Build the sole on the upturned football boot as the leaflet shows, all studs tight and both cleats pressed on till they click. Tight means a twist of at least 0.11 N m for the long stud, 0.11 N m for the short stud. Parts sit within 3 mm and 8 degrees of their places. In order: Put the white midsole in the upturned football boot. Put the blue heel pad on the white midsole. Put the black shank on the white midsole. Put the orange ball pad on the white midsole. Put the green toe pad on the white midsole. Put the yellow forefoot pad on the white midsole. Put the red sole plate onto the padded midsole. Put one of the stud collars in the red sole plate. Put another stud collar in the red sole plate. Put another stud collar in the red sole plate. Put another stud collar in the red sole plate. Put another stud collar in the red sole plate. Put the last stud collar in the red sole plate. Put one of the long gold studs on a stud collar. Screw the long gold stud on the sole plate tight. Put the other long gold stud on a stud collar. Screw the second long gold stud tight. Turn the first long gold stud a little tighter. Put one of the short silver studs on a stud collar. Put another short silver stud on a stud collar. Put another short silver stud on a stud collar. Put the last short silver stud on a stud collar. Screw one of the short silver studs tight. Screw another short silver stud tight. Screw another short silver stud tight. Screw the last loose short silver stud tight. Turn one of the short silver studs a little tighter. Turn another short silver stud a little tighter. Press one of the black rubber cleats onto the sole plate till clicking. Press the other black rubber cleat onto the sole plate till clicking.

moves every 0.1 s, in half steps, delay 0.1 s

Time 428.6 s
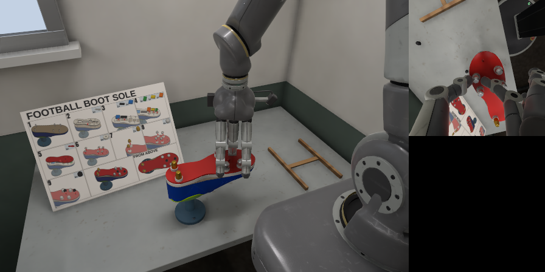C537 R519617394500600500494500400016t500479676i530615665m500518678r470617664e555472342

Rm500496500
Rm500499500
R500500500500502500500t500503499i500499500m500495498r500501499
R500500500500506500500t500507498i500494505m500490496r500498502
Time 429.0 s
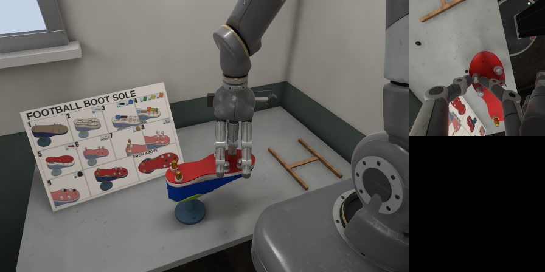C537 R519617394500600500494500400014t500478676i530624658m500515678r470623659e555472342

R501500501500518500500t500510497i500492506m500486494r500493505
R501500501500536500500i500492506r500491507
R500500503500566500500i500492506r500491507
R500502503500592500500t500504499i500492505m500493498r500497502
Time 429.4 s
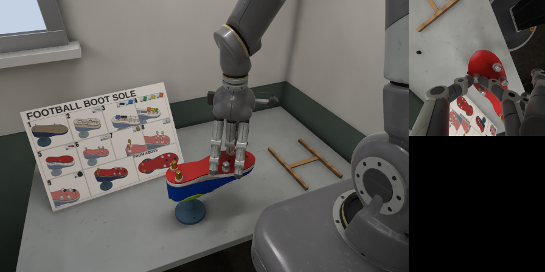C537 R519617394500600500479500402009t500481675i530616663m500513677r470614666e555472342

R500502503501604499500t500503499i500493505m500494498r500503498
R501502501501606499500r500505496
R501502501500606500500
R501502501500606500500i500501500r500505496
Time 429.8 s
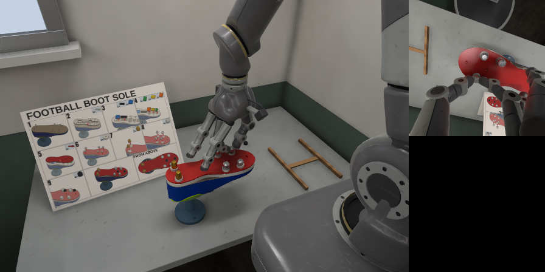C537 R519617394500600500413500452010t500481675i530608669m500515678r470611668e552472340

R501502501500606500500
R501502501500606500500
R503502500500606500500
R503502500500606500500
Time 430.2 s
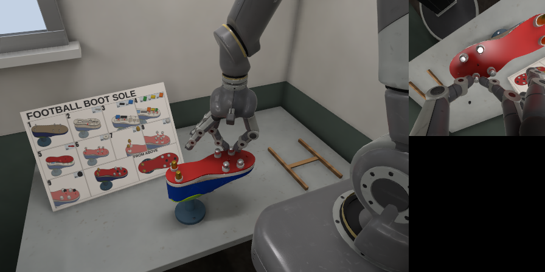C537 R519617395500600500405500531010t500481675i530610669m500515678r470611668e549472339

R503502500500606500500i500501499m500492497r500505496
R503502500500606500500e478502490
R503502500500606500500
R503502500500606500500
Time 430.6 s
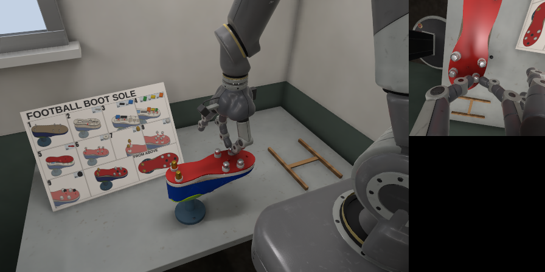C537 R519617395500600500448500586010t500481675i530610668m500514678r470612668e545472337

R504502499500606500500
R503502497500606500500
R503502497500606500500
R503502497500606500500
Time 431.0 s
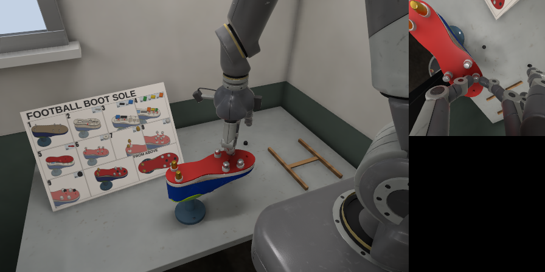C537 R519617395500600500537500593010t500481675i530611668m500514677r470612667e541472335

R501502499500606500500
R501502499500606500500
R500502497500604500500
R500502497500604500500
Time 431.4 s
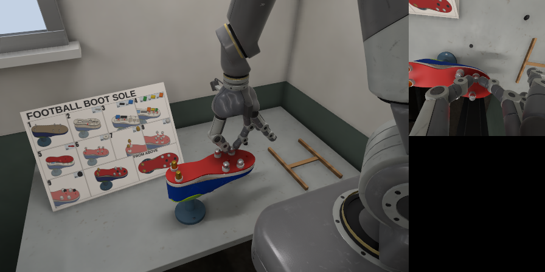C537 R519617395500600500593500537009t500481675i530611668m500513677r470612667e537473332

R500502497500606500500e464510484
R499504499500606500500
R499502499500606500500m500495499
R500502500500606500500
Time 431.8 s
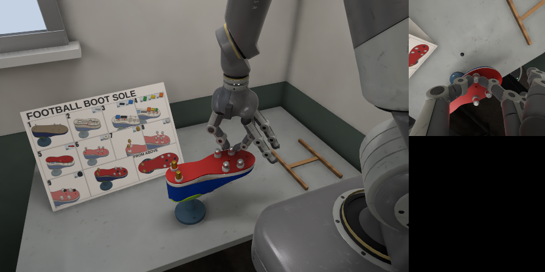C537 R519617395500600500591500458009t500481675i530611668m500513677r470612667e531475329

R500502500499606499500
R499502501499598499500
R499504501500560500500
R500504500500520500500
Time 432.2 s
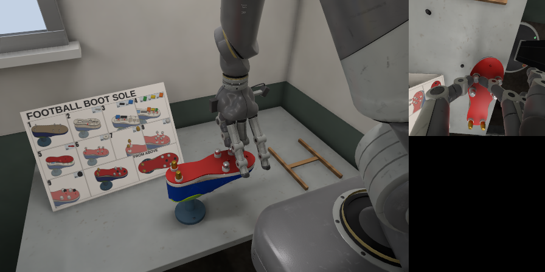C537 R519617395500600500538500407009t500481675i530611668m500514678r470612667e522478325

R501502501
hold
R500500500500500500500
hold
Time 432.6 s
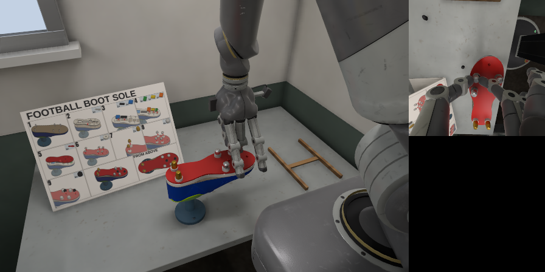C537 R519617395500600500534500406009t500481675i530611668m500514678r470612667e521478324

hold
Rt500504499m500493497
R500500500500500500500
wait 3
R500500500500496500500m500494498r500505496
R500502500500478500500t500502499m500497499r500502498
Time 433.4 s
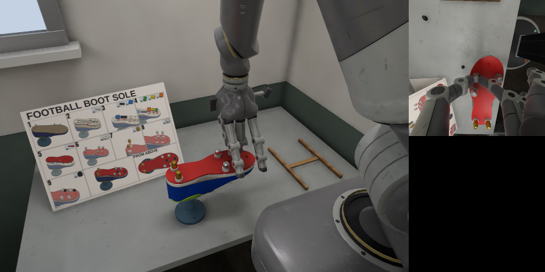C537 R519616394500600500534500406008t500482675i530611668m500513677r470612667e521478324

R501504501500458500500t500499500m500501500r500501500
R501504501500430500500t500498500m500502500
R500504500500406500500t500497500m500502500r500502499
R500502500500394500500t500498500r500501500
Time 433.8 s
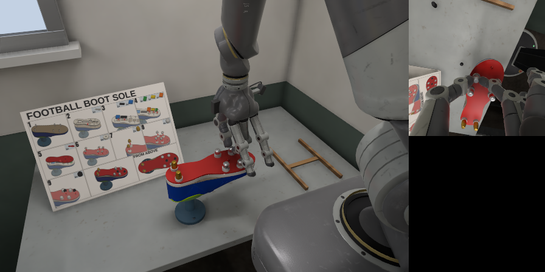C537 R519617395500600500562500421011t500481675i530611668m500515678r470611668e524477326

R500502500500394500500
R501500501500394500500
R500500503500394500500
R500500503500396500500
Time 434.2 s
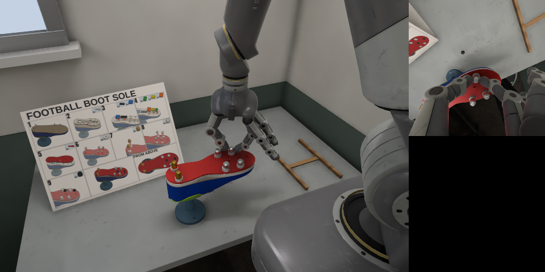C537 R519617395501600500600499491015t500478675i530611668m500516678r470612668e532474330

R500500500499396501500
R501500499499394501500
R500500500500394500500
R499500501500396500500
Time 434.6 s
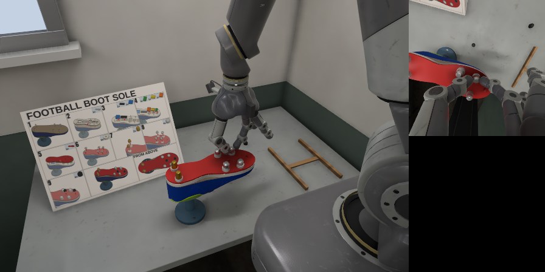C537 R519617395500600500581500558014t500479675i530611668m500516678r470611668e538473333

R499498501500396500500
R499498501500394500500
R500500500500394500500
R500500500500396500500
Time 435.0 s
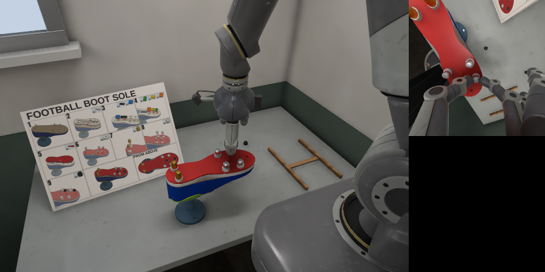C537 R519617395500600501503499600015t500479675i530611668m500516678r470611668e543472336

R500500500500396500500
R500500500499394499500
R500500500499394499500
R499500499499396501500t500502500
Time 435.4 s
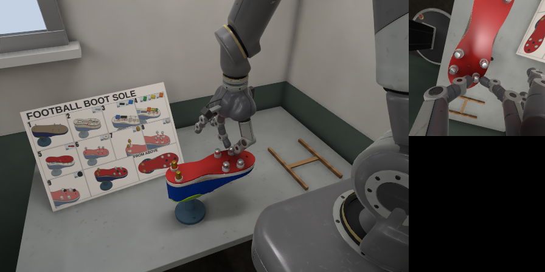C537 R519617395500600500430500571015t500479675i530611668m500516678r470611668e546472338

R500500497499396501500
R501500499500394500500
R500500500500394500500m500499499
R500500497500396500500
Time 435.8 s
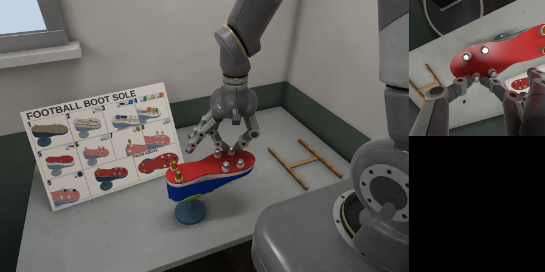C537 R519617395500600500400500508014t500480675i530611668m500517678r470611668e550472340

R502502496500396500500
R501502499500394500500m500499500e507500505
R500500500500394500500
R500500500500394500500
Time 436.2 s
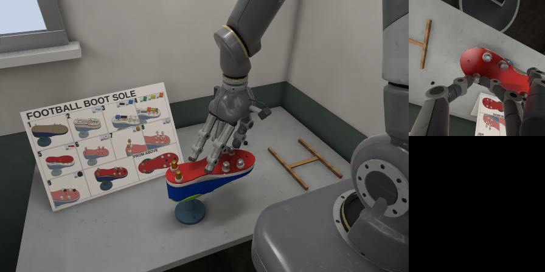C537 R519617395500600500433500426013t500480675i530611668m500516677r470611668e553472341

R501500499500402500500
R500500500500440500500
R500500500500480500500m500498500
hold
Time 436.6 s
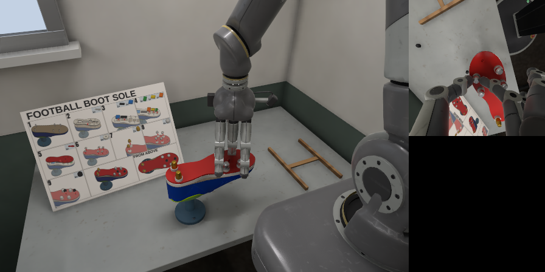C537 R519617395500600500493500400013t500480675i530611668m500516678r470611668e555472343

hold
Ri500514489r500514489
Rt500504499i500511492m500493498r500512490
Rt500508497i500501499m500488495r500505496
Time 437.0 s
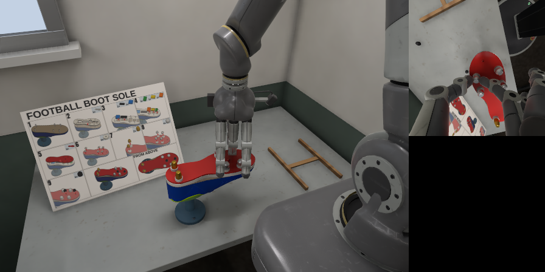C537 R519617395500600500494500400013t500480675i530613666m500516678r470613667e555472343

Rt500509497i500492506m500486494r500494504
Rt500509497i500492506r500492506
R500500500500502500500i500492505r500492506
R500500500500506500500t500504499i500492505m500493498r500492505
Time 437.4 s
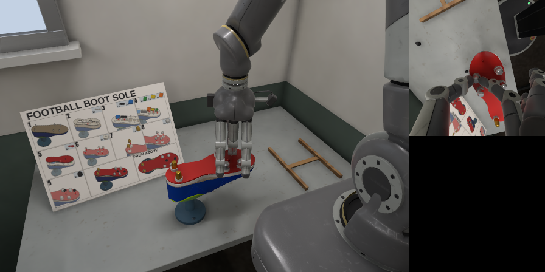C537 R519617394500600500493500400009t500481675i530613666m500514677r470614665e555472343

R500500500500518500500t500503499i500493505m500495498r500493505
R500500500500536500500i500497502r500496502
R500502500500566500500i500501499r500499500
R499502501500592500500i500503498m500494498r500501499
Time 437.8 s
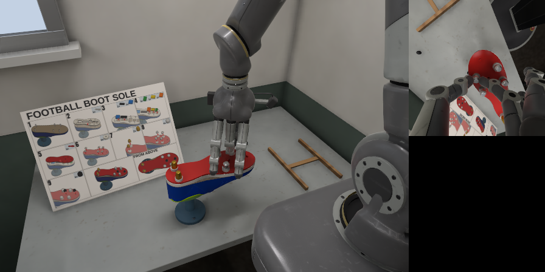C537 R519617394500600500472500404010t500481675i530606671m500514677r470607670e555472342

R499500501500604500500
R501502501500606500500r500503499
R501502501500606500500i500501499r500502499
R500502503500606500500
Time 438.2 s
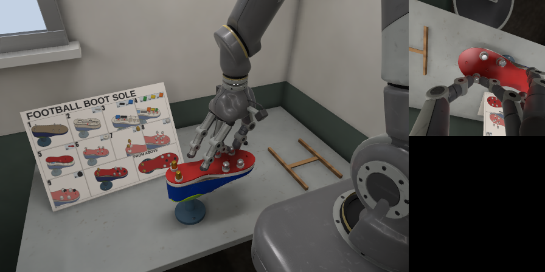C537 R519617394500600500417500443011t500481675i530609669m500515677r470609669e552472341

R500502503500606500500
R501502501500606500500
R501502501500606500500
R501502501499604499500
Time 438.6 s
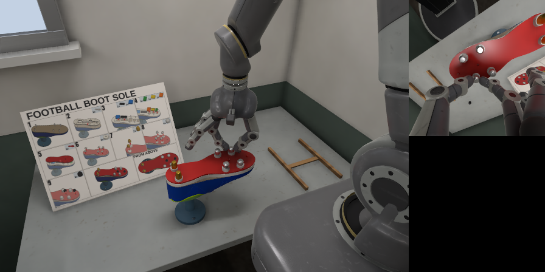C537 R519617395499600500405499531011t500481675i530610668m500515677r470610668e549472339

R501502501499604499500
R503502500500606500500
R503502500500606500500
R503502500500606500500e477502489
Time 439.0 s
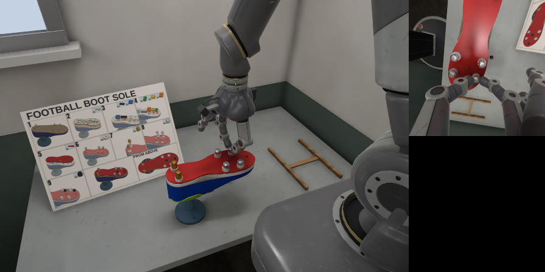C537 R519617395500600500457500590010t500481675i530610668m500515677r470610668e546472338

R503502500500606500500
R501502499500606500500
R503502500500606500500
R503502500500606500500
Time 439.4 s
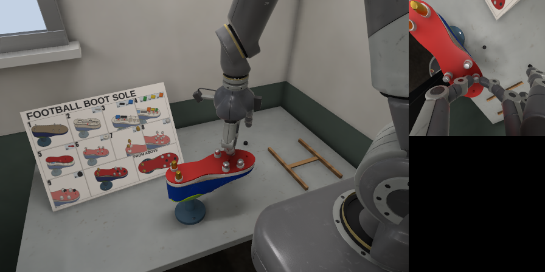C537 R519617395499600500527500596010t500481675i530610668m500514677r470610668e541472335

R501502499500606500500
R501502499499606499500
R501502499499604499500
R500502497501604499500
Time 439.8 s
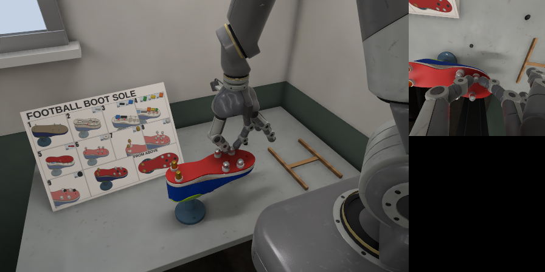C537 R519617395500600500589500546010t500481675i530610668m500514677r470610668e537473333

R500502497501606499500
R500502497500606500500
R499502499500606500500
R499502499500606500500e456516481
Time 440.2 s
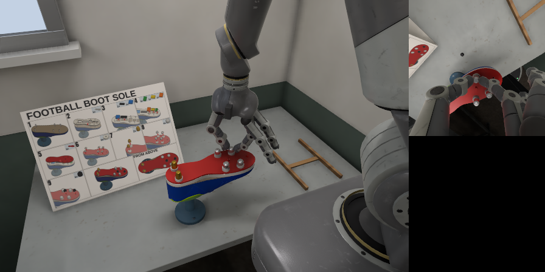C537 R519617395500600500591500458010t500481675i530610668m500514677r470610668e531474330

R499502499500606500500
R499504499500598500500
R500504500500560500500
R500502500499520499500
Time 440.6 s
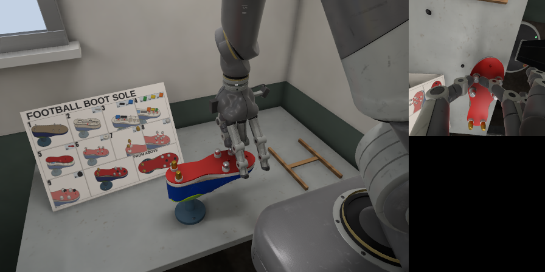C537 R519617395500600500543500410010t500481675i530610668m500514677r470610668e522478325

hold
R500502500500498500500
hold
hold
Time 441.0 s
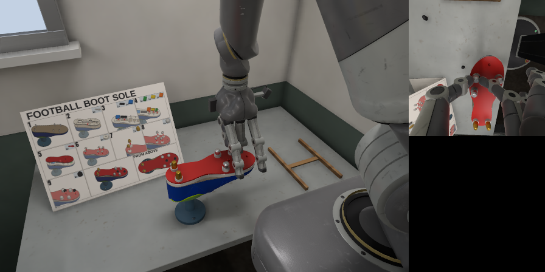C537 R519617394500600500534500406010t500481675i530610668m500514677r470610668e521478324

R500502500500480500500t500503499m500496499
R499502501500456500500t500501500m500499500
R501502501500426500500t500499500m500501500
R501502501500404500500t500498500m500501500
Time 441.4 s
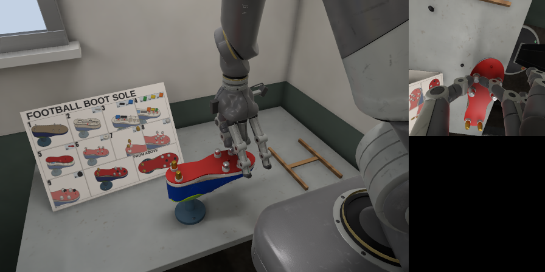C537 R519617395500600500554500416011t500481675i530610668m500515678r470610668e523477325

R501502501500394500500
R500502500500394500500
R500500500500394500500
R500498500500394500500
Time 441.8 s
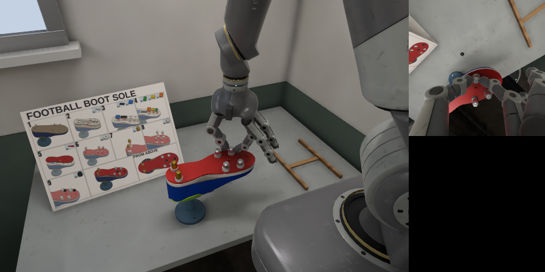C537 R519617395500600500598500481014t500479675i530610668m500516678r470610668e531475329

R500500503500394500500
R499500501500396500500
R500500500499396499500
R500500500499394499500
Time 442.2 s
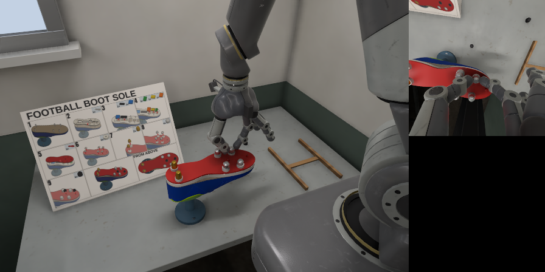C537 R519617395500600501582500558014t500479675i530610668m500516678r470610668e537473333

R500500500499394501500
R500500500499396501500t500501500
R500500500500396500500
R497500500500394500500m500499499
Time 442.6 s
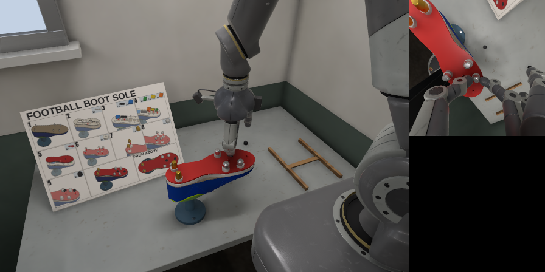C537 R519617395500600500514500599014t500479675i530610668m500516678r470610668e542472336

R499500499500394500500
R501500499500396500500
R501500499500396500500
R499500499500394500500
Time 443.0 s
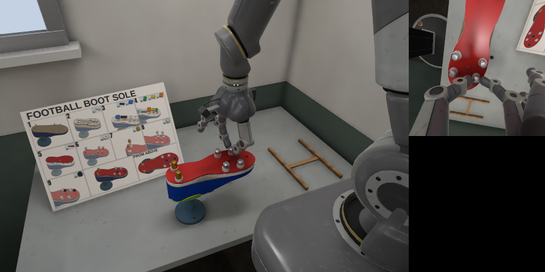C537 R519617395500600500438500578014t500479675i530610668m500517677r470610668e546472338

R499500499500394500500
R500500500499396499500
R500500500499396499500
R501500499500394500500m500498499
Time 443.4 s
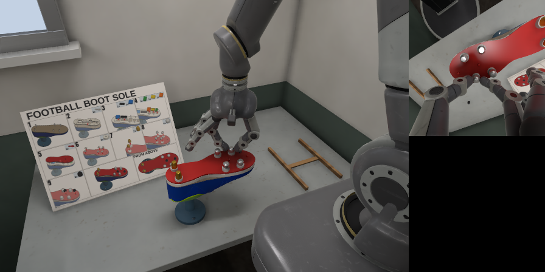C537 R519617395500600500402500518014t500480675i530610668m500516677r470610668e549472340

R501500499500394500500
R502502496500396500500t500501500m500499500
R501502499500394500500e508502506
R503500500500394500500
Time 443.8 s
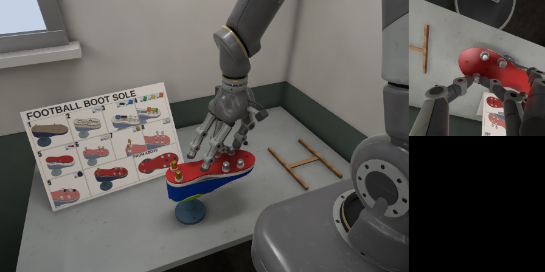C537 R519617395500600500425500433013t500480675i530610668m500516677r470610668e552472341

R500500500500394500500
R500500500500402500500t500501500
R500500500500440500500m500498500
hold
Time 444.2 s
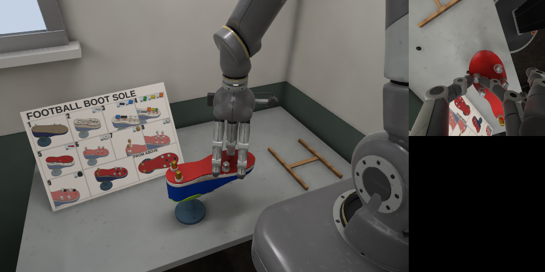C537 R519617395500600500491500400013t500480675i530610668m500516677r470610668e555472343

R500500500500498500500
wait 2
Ri500515489r500514489
Rt500504499i500511492m500493498r500511492
Rt500508497i500501499m500488495r500501499
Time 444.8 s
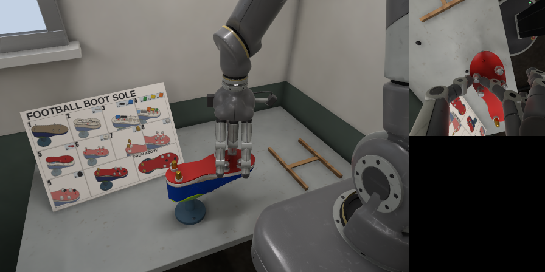C537 R519617395500600500494500400013t500480676i530613666m500516678r470612666e555472343

Rt500509497i500492506m500486495r500492506
Ri500492506r500492506
R500502500500502500500i500492505m500487495r500492505
R500502500500506500500t500506498i500492505m500489496r500492505
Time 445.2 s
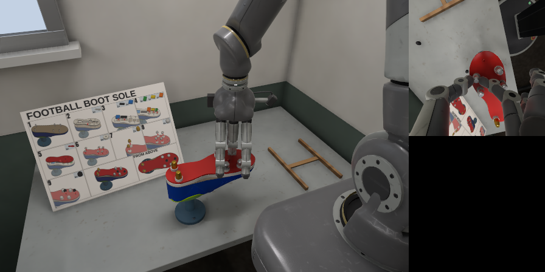C537 R519617395500600500494500400010t500481675i530613666m500514677r470613666e555472343

R501500501500518500500t500503499i500492505m500495498r500492505
R501500501500536500500i500496502r500496502
R500502500500566500500i500501500m500494498r500501499
R499502501500592500500i500504498r500504498
